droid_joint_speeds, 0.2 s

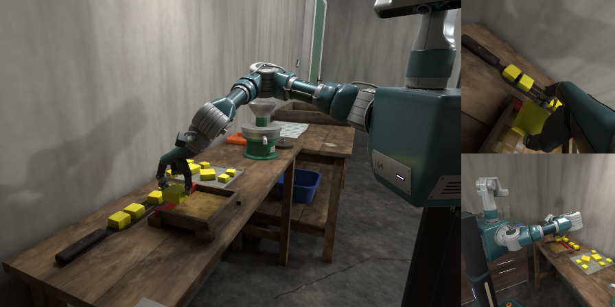R joints 107 43 -115 107 -120 76 -82, 589 -162 95, 1 -1 -100, 88 -47 1, 55, tips 15 8 125, 23 78 126, 6 78 125, -10 41 61, -21 40 55. Torso joints 603. Base. Camera 479 551 418, -6 -95 -30, -100 6 0

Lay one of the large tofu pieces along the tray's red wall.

[-0.05, -0.07, 0.00, -0.04, -0.03, -0.01, 0.07, 0.58, 0.000, 0.000, 0.000, 0.000, 0.000, 0.000, 0.000, 0.000, 0.000, 0.000, 0.000, 0.000, 0.000, 0.000, 0.000, -0.001, 0.000, 0.000, 0.00]
